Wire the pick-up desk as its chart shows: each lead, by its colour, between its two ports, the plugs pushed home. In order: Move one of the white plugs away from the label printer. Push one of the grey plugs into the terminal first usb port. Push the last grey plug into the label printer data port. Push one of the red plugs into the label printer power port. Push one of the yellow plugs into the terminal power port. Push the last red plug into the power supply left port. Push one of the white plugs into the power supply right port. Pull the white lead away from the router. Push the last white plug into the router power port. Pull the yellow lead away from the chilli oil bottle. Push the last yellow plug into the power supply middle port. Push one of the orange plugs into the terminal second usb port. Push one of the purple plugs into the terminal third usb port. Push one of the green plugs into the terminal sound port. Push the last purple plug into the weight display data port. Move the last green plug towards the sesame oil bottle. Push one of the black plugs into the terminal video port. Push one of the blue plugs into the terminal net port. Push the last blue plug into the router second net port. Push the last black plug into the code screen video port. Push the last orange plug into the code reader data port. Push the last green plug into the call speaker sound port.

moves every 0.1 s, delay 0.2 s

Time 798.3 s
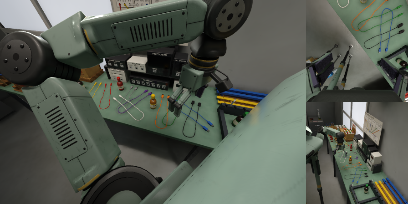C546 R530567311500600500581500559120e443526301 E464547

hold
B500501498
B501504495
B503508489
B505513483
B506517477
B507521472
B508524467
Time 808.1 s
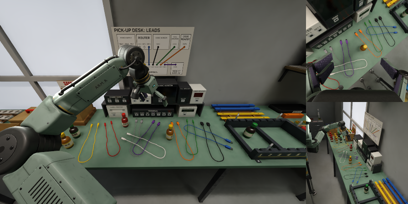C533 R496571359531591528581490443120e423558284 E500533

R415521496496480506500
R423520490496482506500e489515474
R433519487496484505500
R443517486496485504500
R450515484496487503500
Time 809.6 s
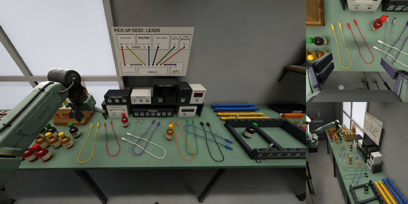C533 R422591350500597523600500502120e411572256 E500533

R520518509500483502460e502487502
R529525511499475503460e504487512
R532528513499472503460
R534529513498471503460
R534529513498471502460
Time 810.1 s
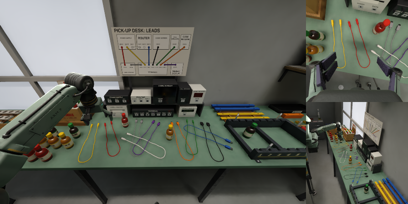C533 R429598354492597521597503525102e412568258 E500533

R534529513498471502460e511497537
R534529513498470502460e514498540
R534529513498470502460e516500540
R534529512498471501464e520492539
R530525511498475501500e520491534
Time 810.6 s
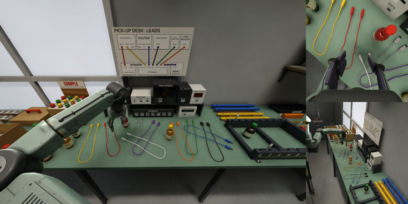C533 R448614361479597509570509571056e417566277 E500533

R525520509498479501500e518499530
R516513505499486500500
hold
hold
hold
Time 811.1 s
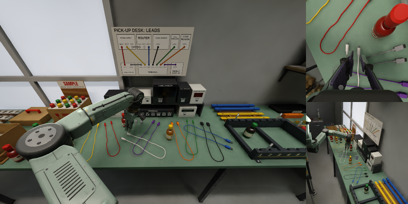C533 R462626366475597495534514593020e426565294 E500533

R499514501500503500500
R498527500500506500500
R498531499500505499500
R499525499
R500515500e499506500
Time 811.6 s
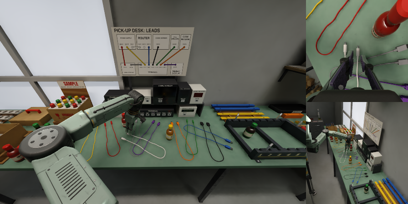C533 R461633366476597496538513592020e425570293 E500533

R500505500e501498501
Re500497499
R500501500500500500480
hold
hold
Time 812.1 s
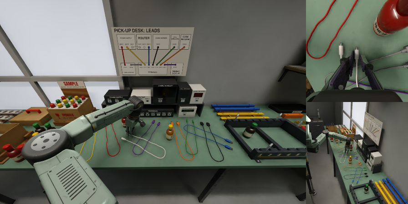C533 R461638366476597497539512591020e425571294 E500533

hold
hold
hold
hold
hold
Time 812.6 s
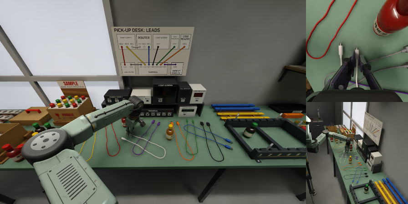C533 R461638366476597497539512591011e425571294 E500533

R499488497
R499476492
R499476479500501500500
R499487466
R499495459e486493471
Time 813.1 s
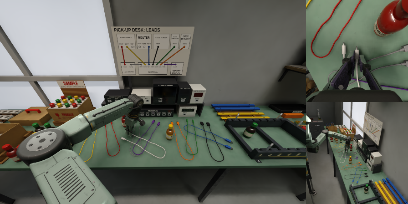C533 R461633364476597497539512591011e424569292 E500533

R499499457499501500500e486495469
R499506460e488500472
R499513466e489505475
R500519480e494509488
R500521491e496510495
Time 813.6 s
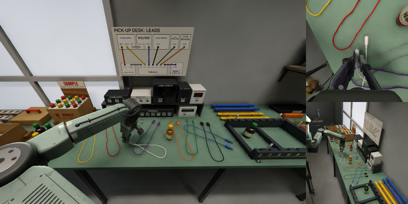C533 R461632342476597498541512590011e416567274 E500533

R500513498
hold
hold
R500500500500500500514
R500501500500500500511
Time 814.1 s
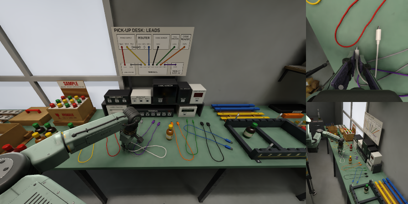C533 R461638338476597497541513590011e415570273 E500533

hold
hold
R500497501
R500482502501501500500
R501468507501504500503
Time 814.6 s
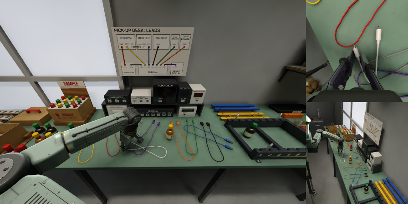C533 R461638338476597497541513590022e415570273 E500533

R502471524501514499500
R503484543502524499500e508496519
R505494554503530498500e509501523
R505497557504532498500e510506525
R506498556504532498500e510510525
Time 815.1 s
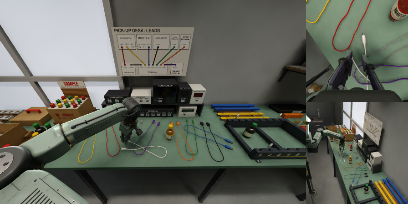C533 R461627349477597504558511581025e417566277 E500533

R507499557503532498500e511510525
R507499556503532497500e512512525
R506498556503532497500e514513526
R505498550503529497500e514512524
R504499540502523497500e513509520
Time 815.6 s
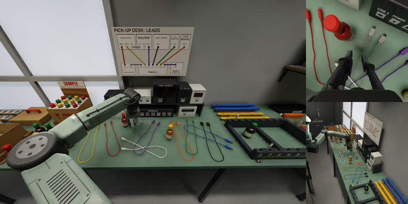C533 R465626381491598519595503531025e425572294 E500533

R502499524502514498500
hold
hold
hold
R500515504500501501500
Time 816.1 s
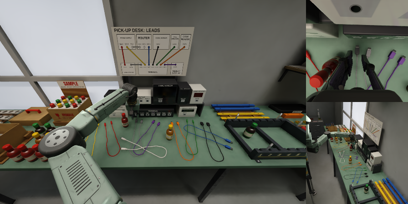C533 R466625395500597522600499503025e429574300 E500533

R501528508500502501500
R502532507500502500500
R501526503e501510502
R500515500e499504499
R500504500
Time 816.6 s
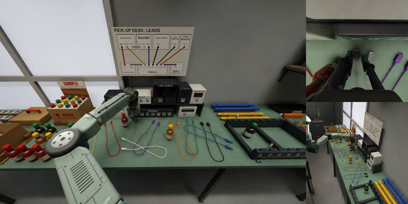C533 R467636397500597523600500501025e430580301 E500533

hold
R500501500500500500475
hold
hold
hold
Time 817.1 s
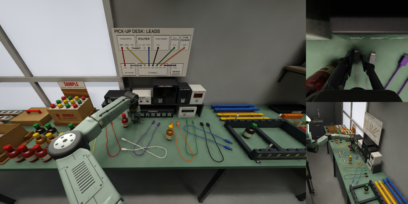C533 R467639397500597523600500501024e430581301 E500533

hold
hold
hold
hold
R500488500
